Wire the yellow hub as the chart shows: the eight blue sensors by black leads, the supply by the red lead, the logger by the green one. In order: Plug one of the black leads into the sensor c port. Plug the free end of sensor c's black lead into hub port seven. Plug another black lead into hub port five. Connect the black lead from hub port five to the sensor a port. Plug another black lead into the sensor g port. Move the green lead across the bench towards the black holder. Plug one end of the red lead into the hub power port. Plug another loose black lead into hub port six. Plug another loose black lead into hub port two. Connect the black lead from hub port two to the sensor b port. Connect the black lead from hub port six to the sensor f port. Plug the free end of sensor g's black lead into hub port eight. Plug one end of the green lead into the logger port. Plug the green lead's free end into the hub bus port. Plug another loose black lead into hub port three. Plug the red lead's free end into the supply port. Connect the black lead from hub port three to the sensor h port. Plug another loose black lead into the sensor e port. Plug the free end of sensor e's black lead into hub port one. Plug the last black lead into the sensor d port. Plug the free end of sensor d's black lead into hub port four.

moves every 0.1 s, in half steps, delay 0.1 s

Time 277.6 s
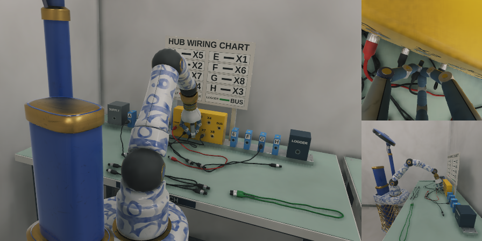C518 R524620575516593533589501455006t500481645i502504645m491506641e493531483

R499500496
hold
hold
R501500508504498499500
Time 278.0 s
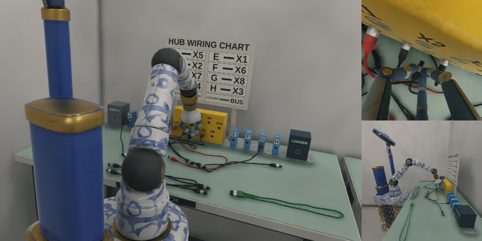C518 R523621574515594531589500455006t500482645i501504645m491506642e493531482

R501500516510494498500
R502500520511492496500
R502498520511494496500
R503500518
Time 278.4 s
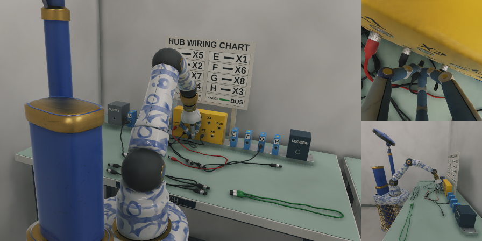C518 R523621577516591537591501458006t500482645i501504645m491506642e493531483

R504500513
R504500509
R504498509
R506500511
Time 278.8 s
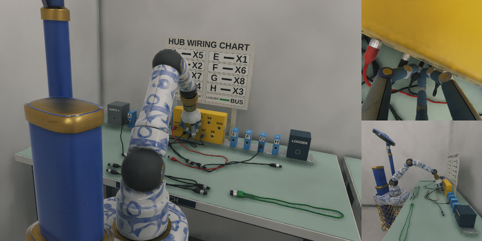C518 R524620579516591539591502459007t500482645i500505645m490506642e494532483

R506500511
R506500511502500500500
R506500513
hold
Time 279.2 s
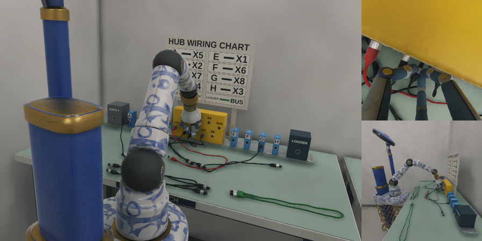C518 R524620580516591539591502460007t500482645i499505644m489506642e494532484

Ri487487488
hold
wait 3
R505500505
R502500498
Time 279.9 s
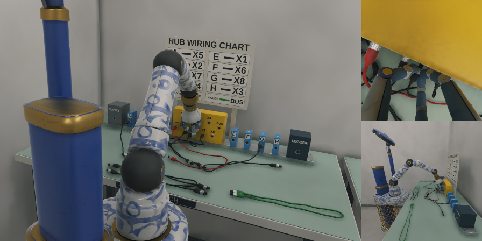C518 R524620580516591539591502459008t500482645i498505644m488505642e494532484

R498500488
R492498479
R486492468t500510496i489489490m509496496
R485486460t500508497i492490492m506497497
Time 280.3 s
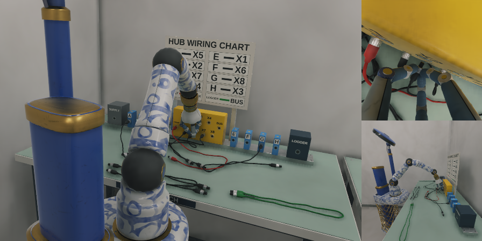C518 R523620577516590540591502459007t500482645i500505645m489506642e493529480

R487486464
R489488474
R493492483
R496494489
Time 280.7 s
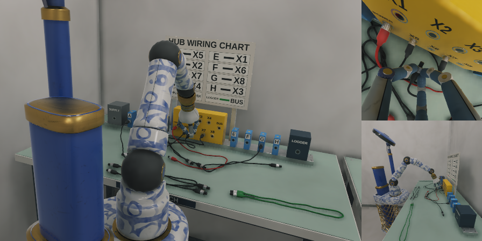C518 R521618571516590540591502459008t500481645i500505645m489506642e491525476

hold
R500498498
hold
hold
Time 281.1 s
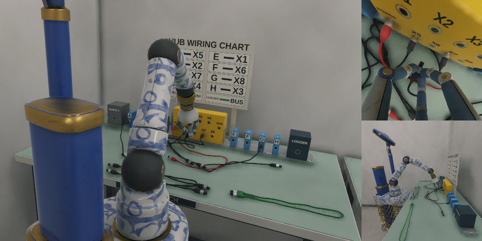C518 R520617569516590540591502459008t500481645i500505645m489506642e491524475

hold
R497494482500498498500
R494488467497494496500
R496486466492474487500
R500492478484450479500
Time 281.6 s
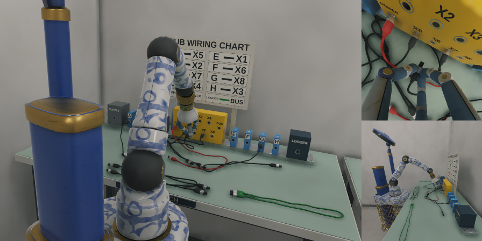C518 R520616566516590539592501461008t500481645i500505645m489506642e490522472

R503498485481436473500t500510496i490490491m507497497
R503498485481434473500t500511495i488489490m509496496
R503496485479434473500t500513494i487488488m511494494e521498492
R505496485479434475500i486487487
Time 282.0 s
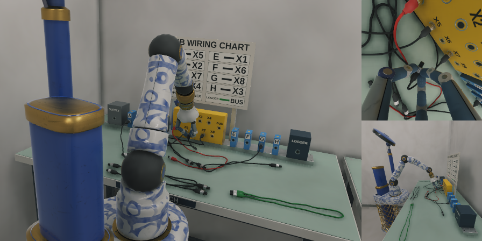C518 R520615561518592534597478508008t500482645i500505645m489506643e494520469

R507498484479434475500t500514493i485487486m512493493
R507498484480432477500
R507498484478432478500i485486487
R510500486478434480500t500514494
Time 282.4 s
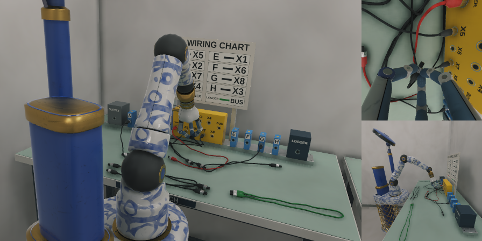C518 R521614558519594529580468551007t500482645i500505645m489506643e496520468

R510500486478432480500
R510500486478432482500
R510500486478432482500
R510502486478432482500
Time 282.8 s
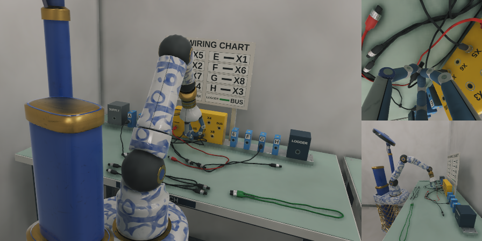C518 R523614555520595523540470587007t500483645i500505645m489506643e500521468

R510502486477432484500
R512500488477430484500
R512500488477432486500
R512502488477432488500
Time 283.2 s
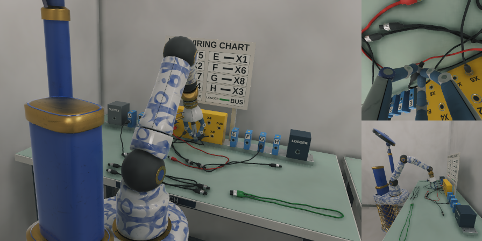C518 R525615552521596518490484598007t500483645i500505645m489506643e503521467

R512502488477430488500
R512502488477430488500
R512502488476430490500
R512504488476430490500
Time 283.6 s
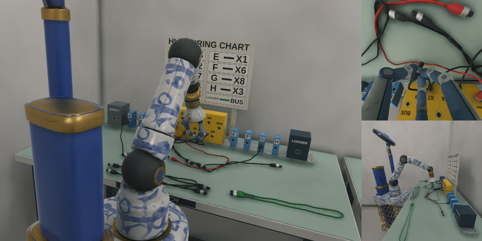C518 R528615549522597512442503582007t500483645i500505645m489506643e506522467

R512504490476430492500
R510504488476430492500
R512504488477430494500
R510506488477430494500
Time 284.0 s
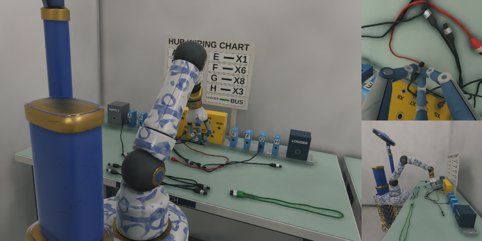C518 R530616546523597506411518541007t500483645i500505645m489506643e510524468

R510506490475430496500
R510506490475430496500
R512508490475430498500
R510508490475430498500
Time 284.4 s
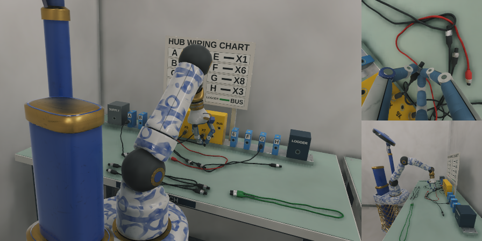C518 R533618544524597500404524488007t500483645i500505645m489506643e514526468

R510510490476430500500
R510510490476430500500
R508510490474430503500
R508514490474432503500e525520506
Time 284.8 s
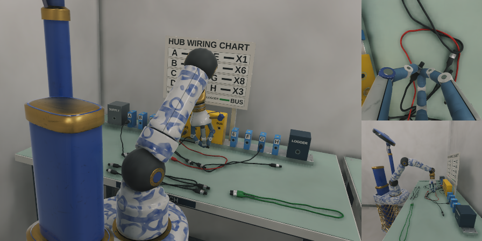C518 R535620542525597495423517439007t500483645i500505645m489506643e518529469

R510522490478438504500
R512530488482450503500
R508536488488470502500
R506540491
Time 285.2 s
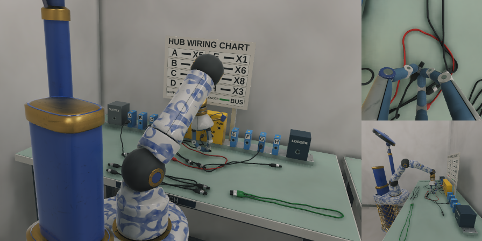C518 R537624539525596490456502410007t500483645i500505645m489506643e523533470

R505532495t500511495i488488489m510495495
R504522497t500509496i490489491m507496497
R500510500
hold
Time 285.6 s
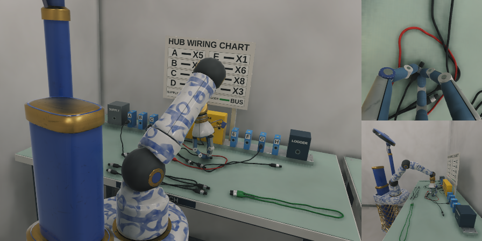C518 R538631538526596489461499408007t500482645i500505645m489506643e525535472

hold
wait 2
Rt500507497i493492494m505497498
Rt500502499i497497498m502499499
Rt500499500i501500500m499500500
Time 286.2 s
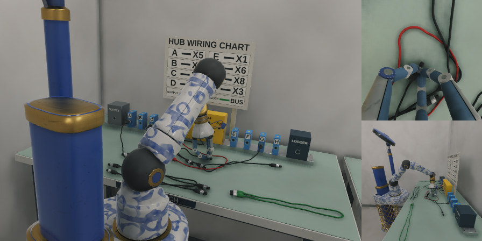C518 R538631538526596489461500408008t500482646i500505645m489506643e525535472

Rt500498500i501501500m499501500
Rt500498500i501502500m498501500
Rt500497500i502502499m498502500
Rt500496500i503502500m497502500
